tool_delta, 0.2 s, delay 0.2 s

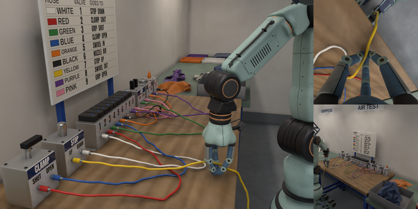R 171 434 735, 0 100 0, 4 0 -100, 0, tips 0 -8 149, 6 3 150, -6 3 150. Base. Camera 461, 0 30 95, 100 1 0

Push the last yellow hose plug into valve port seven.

R500500500500500500541t500531477i462478463m538479463 B500500500
